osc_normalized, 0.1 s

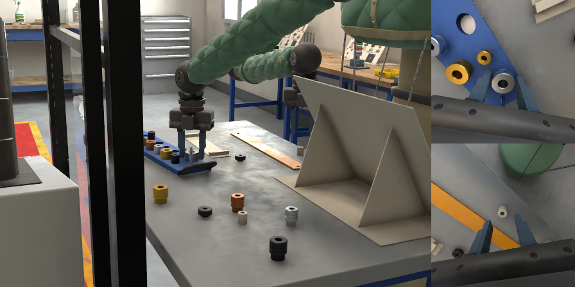R 389 30 76, -1 0 -100, -80 61 0, 40. L 731 20 40, 0 0 -100, -79 61 0, 43. Base. Camera 1263 1331 462, -40 -88 -27, -91 41 1

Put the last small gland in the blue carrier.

[0.000, 0.000, 0.000, 0.000, 0.000, 0.000, 0.28, 0.000, 0.000, 0.000, 0.000, 0.000, 0.000, 0.12, 0.000, 0.000, 0.000]
